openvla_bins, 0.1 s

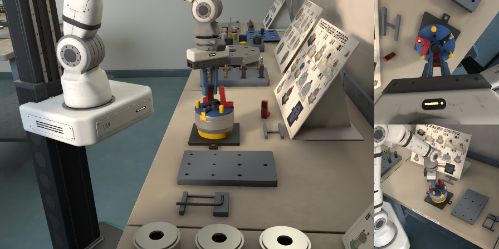R 63 -96 1092, 5 92 39, -92 20 -34, 17. Base. Camera 468, -5 -92 -39

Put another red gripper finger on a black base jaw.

128 125 127 128 128 128 19 128 128 128
